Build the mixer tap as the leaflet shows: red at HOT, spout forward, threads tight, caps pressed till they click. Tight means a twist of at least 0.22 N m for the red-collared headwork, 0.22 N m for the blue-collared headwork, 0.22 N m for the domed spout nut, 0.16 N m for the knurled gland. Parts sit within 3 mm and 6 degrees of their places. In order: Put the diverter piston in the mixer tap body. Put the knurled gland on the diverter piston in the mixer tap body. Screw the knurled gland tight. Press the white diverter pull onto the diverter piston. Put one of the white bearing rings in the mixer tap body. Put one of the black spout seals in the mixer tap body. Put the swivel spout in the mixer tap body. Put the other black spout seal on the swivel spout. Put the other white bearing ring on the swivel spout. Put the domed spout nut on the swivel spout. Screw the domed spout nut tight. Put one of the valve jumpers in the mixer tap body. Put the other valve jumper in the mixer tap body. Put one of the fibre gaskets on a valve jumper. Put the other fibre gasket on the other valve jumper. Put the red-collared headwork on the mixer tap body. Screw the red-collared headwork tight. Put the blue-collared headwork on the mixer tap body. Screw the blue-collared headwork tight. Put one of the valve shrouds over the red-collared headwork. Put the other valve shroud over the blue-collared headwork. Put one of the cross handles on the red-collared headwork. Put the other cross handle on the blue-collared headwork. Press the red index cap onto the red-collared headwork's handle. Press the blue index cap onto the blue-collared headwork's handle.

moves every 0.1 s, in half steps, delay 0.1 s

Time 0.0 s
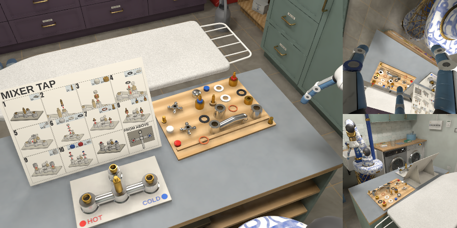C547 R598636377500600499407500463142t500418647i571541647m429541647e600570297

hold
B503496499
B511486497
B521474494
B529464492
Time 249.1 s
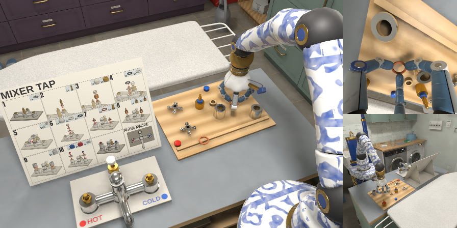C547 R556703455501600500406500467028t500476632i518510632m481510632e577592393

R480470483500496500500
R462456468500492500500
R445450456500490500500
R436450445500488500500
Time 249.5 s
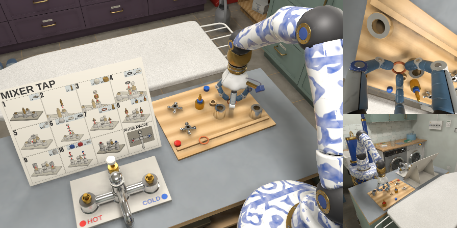C547 R552698451500600500407500464028t500476632i518510632m481510632e576588390

R428452439500488500500t500503499i496496498
R424456437500488500500t500504499i495495497m506496496
R423460435497486500500t500505498i494495496m507496495
R421464436497486500500t500506497i493495495m508495495
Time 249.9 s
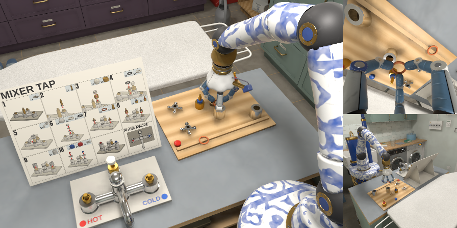C547 R537688439501600501410501457028t500476632i518509632m482510632e572581380

R420466434498486501500i494496496m507497496
R419470433500486500500t500505497m506497496
R420472434500486500500i495497497m505497497
R419476433498486501500t500504497i496497497
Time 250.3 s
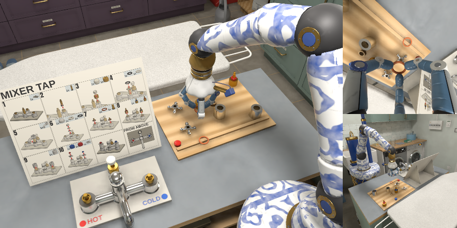C547 R520681425501600501415501448027t500476632i518509632m481509632e567578373

R419478433498486501500t500504498
R418480431498486501500
R418484431500486500500
R419488433500486500500
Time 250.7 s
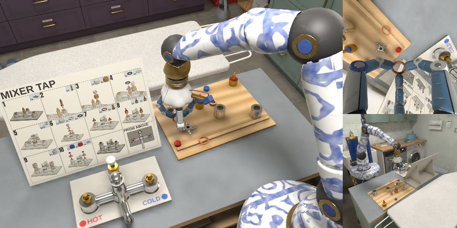C547 R503676411501600501421501439028t500476632i518509632m481509632e562578368

R418492431498486501500
R418494431498486501500e454514484
R418498431500486500500
R417500430500486500500
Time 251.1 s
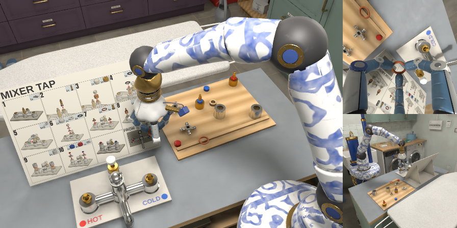C547 R485674397501600500427501432027t500476632i517509632m481509632e553580366

R418504431498486501500
R416510432500486503500
R418514431501486502500i497496498
R418520431501486502500t500505497i496495497m506497497
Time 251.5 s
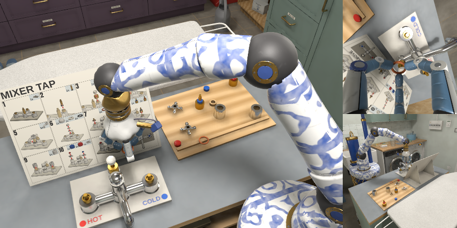C547 R468675383501600500435501424027t500476632i517509632m481509632e541586363

R420526434498486501500t500506497i495495497m507497497
R421536436500486503500t500505498i492498496m507497497
R428544439501488502500i493499498m506498498
R443552450501490502500t500501503i499502504m500501504
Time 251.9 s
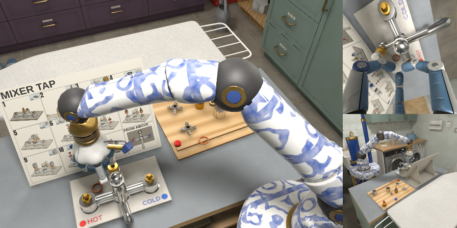C547 R451680369501600501443501418014t500482629i512505629m488506629e528597359

R458558466500492503500t500501504i500501505m500501505
R477552485500496503500t500502503i500500504m500500504
R494540495t500504501i497498501m503498501
R500522500t500505500i496498500m504497500
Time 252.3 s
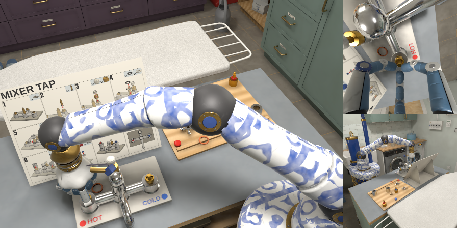C547 R441691362501600501447501415010t500484633i510506632m490506633e519608356

Rt500505500i496498500m504497500
Rt500501499i498499498m502499498
Rt500503497i495497495m505497495
hold
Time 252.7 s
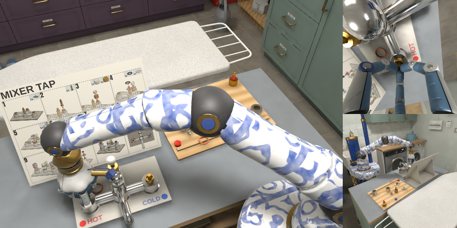C547 R441694361500600501447501415006t500487633i508505633m491505634e519609356

Ri495497496m505497496
Rt500504498m506497496
Ri494496496m507496496
Rt500505497i493496495m507496495
Rt500506497i492496495m508495495
Rt500504498i494497496m506496496
Rt500501499i498499498m502499498
Rt500499500i501500500m499500500
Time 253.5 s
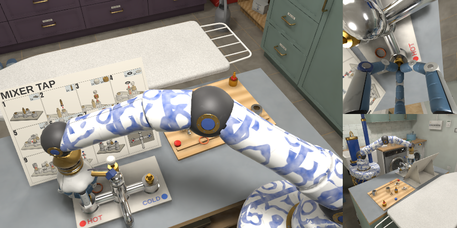C547 R441694361500600501447501415007t500487632i508505632m491505633e519609356

Rt500498500i501501500m499501500
Rt500497500i502501500m498501500
Rt500497500i503502500m497502500
Rt500497500i504502500m496502500
Rt500499500i504502500m496502500
Ri504502500
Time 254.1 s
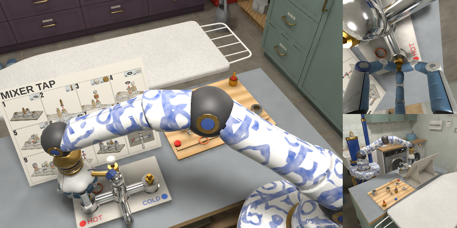C547 R441694362500600501447501415013t500483632i511506632m488507632e519609356

hold
hold
R500496500
R500492500
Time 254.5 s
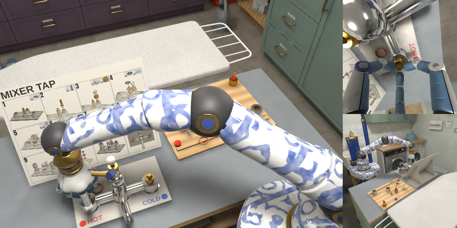C547 R441694362500600501447501415018t500483632i515508632m486508632e519609356

R500486500
R501482502500504500500
R501478512500524500500
R498480524500550500500
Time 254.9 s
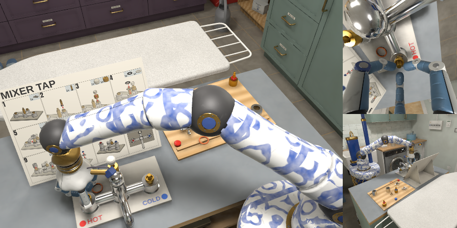C547 R441692362500600501446501416018t500483632i515508632m486508632e519608356

R496490535500572500500
R495502544500586500500
R494514546500592500500
R495526544500592500500
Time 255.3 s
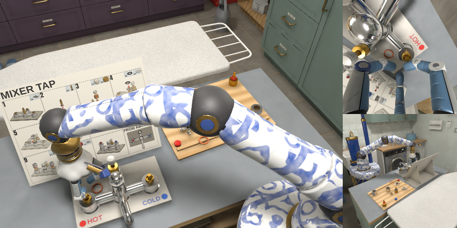C547 R440689368500600501414501449018t500483632i515508632m486508632e518609356

R496542535500580500500
R498556524500564500500
R498564514500540500500
R499560506501518502500
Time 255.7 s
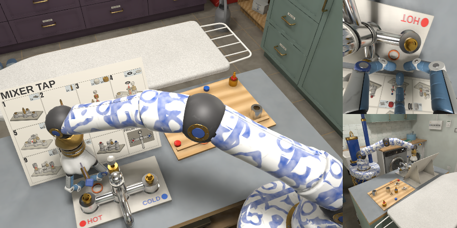C547 R440698376501600501400501505018t500483632i515508632m486508632e516615358

R501548502501506502500
R500532500
R497518500
R494506499
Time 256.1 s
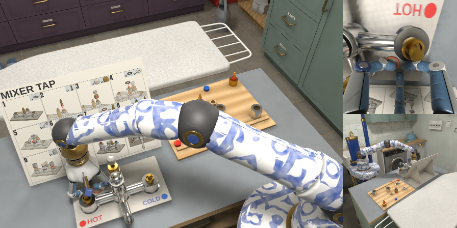C547 R439708376501600501401501514018t500483632i515508632m486508632e514620358

R490500500
R483500500t500500501i500500501
R480500500
R478502501
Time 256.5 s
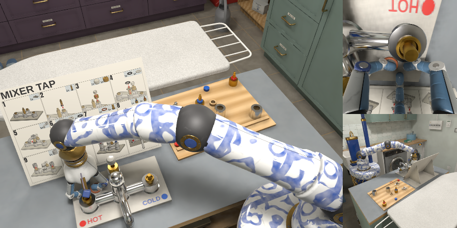C547 R437709377501600501401501514018t500483632i515508632m486508632e512623358

R480502500
R483502500
R490500500i500501500
R497498500
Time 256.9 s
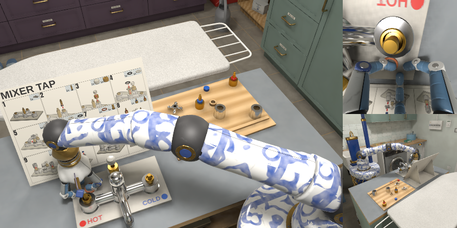C547 R433709377501600501401501514018t500483633i515508632m486508632e510630357

R502494499
R503486500
R503480500
R506480501
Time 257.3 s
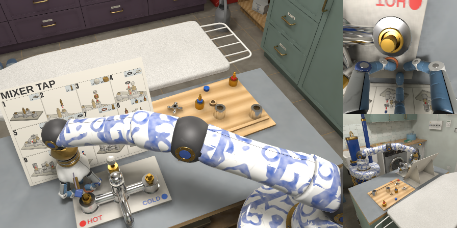C547 R433707376501600501401500513018t500483633i515509633m486508632e510630357

hold
R503496500
hold
hold
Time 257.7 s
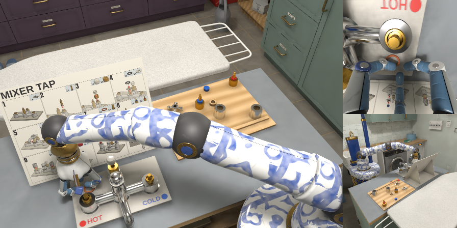C547 R434705377500600501401500513018t500483633i515509633m486508632e511627357

hold
R506500498t500495499i505502500m495503500
R513500498t500489500i510505500m490506500
R519498499t500488500i511506500m489506500
R518498501
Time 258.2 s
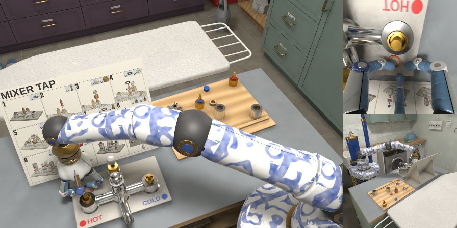C547 R435705376501600501401500513028t500478633i519511632m482510632e512624357

R516500501
R512504499i501501500
R506510498
R503516500
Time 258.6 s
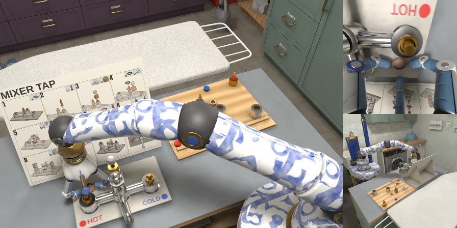C547 R438705376500600501401500513044t500470633i526515633m474515632e514620358

R501516502
R500514500
R500508500
R500506500
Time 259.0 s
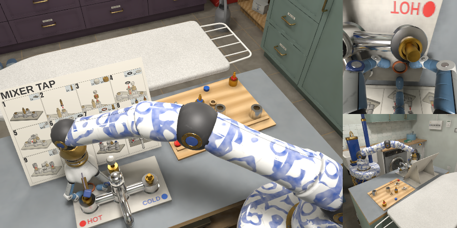C547 R438708376501600501401500513045t500470633i526515633m474515632e513621358

Rt500501499i498499499m503499499
Rt500503499i496497499m505498499
Rt500502499i497498499m503499499
Rt500501500i499499500m501500500
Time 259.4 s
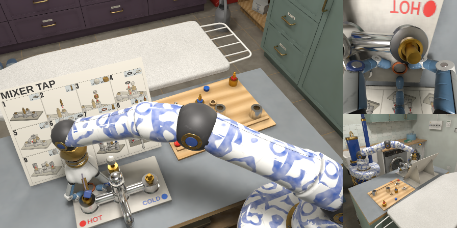C547 R438709376501600501401500513039t500471631i523513631m477513631e513621358

Ri501501501m499501501
Rt500499501i502501501m498501501
Rt500500501i498499501m501499501
Rt500503500i495497499m505497499
Rt500505499i492495497m508495497
Rt500507498i491495496m509495496
Ri494497498
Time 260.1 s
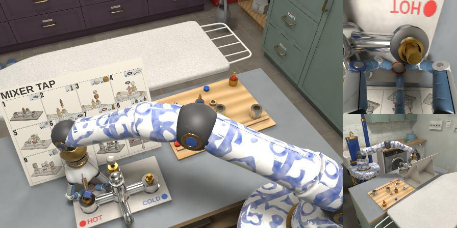C547 R438709376501600501401500513029t500475631i518510630m482511630e513621358

Rt500502500i498499500m501499500
R500500500m502499500
Ri497498499m502498500
Ri498499500m501499500
hold
R500500500
R500498500
R500494500t500504499i496498498m503498499
R500488500
